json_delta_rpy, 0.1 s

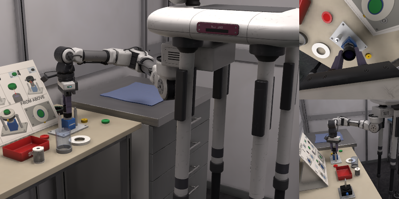R 660 135 95, 0 1 -100, 83 -56 -1, 35. Base. Camera -526 1405 644, 51 -81 -29, -85 -53 0

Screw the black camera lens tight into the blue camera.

{"arm": {"rotation": {"roll": 0.0, "pitch": 0.0, "yaw": -10.9}, "grip": 0.27}}
